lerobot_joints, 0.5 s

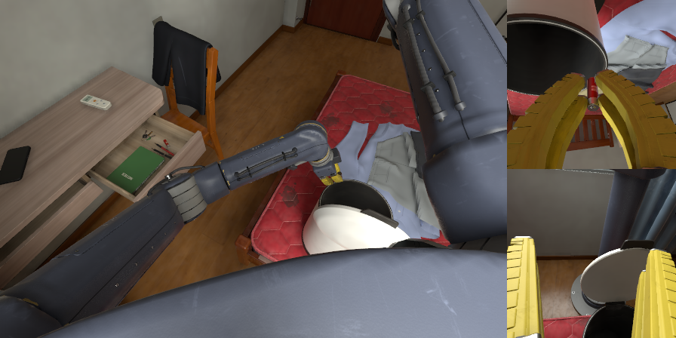R joints 97 19 120 104 -19 123 -95, 183 -490 440, -60 76 -23, 79 62 -1, 110. L joints 48 -16 -79 74 75 -79 0, 404 -377 198, -7 -53 -85, 97 -22 6, 10. Camera 88 -18 848, 53 -14 -84, -26 -97 0
{"right_j1.pos": 96.9, "right_j2.pos": 18.9, "right_j3.pos": 120.1, "right_j4.pos": 104.1, "right_j5.pos": -18.6, "right_j6.pos": 122.6, "right_j7.pos": -95.0, "right_grip.pos": 100, "left_j1.pos": 47.8, "left_j2.pos": -16.0, "left_j3.pos": -78.7, "left_j4.pos": 74.3, "left_j5.pos": 74.8, "left_j6.pos": -79.1, "left_j7.pos": 0.0, "left_grip.pos": 9}

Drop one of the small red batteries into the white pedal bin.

{"right_j1.pos": 96.9, "right_j2.pos": 18.9, "right_j3.pos": 120.1, "right_j4.pos": 104.1, "right_j5.pos": -18.6, "right_j6.pos": 122.6, "right_j7.pos": -95.0, "right_grip.pos": 100, "left_j1.pos": 43.6, "left_j2.pos": -15.5, "left_j3.pos": -85.1, "left_j4.pos": 79.4, "left_j5.pos": 68.2, "left_j6.pos": -72.1, "left_j7.pos": 10.0, "left_grip.pos": 6}
